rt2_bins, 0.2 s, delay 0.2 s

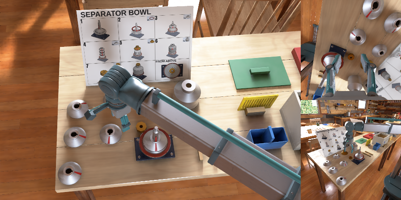R 670 -533 946, -1 0 -100, 44 -90 0, 56. Camera 652 -24 1942, -8 -50 -86, -99 11 2

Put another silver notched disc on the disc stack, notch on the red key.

0 132 126 113 128 128 128 106
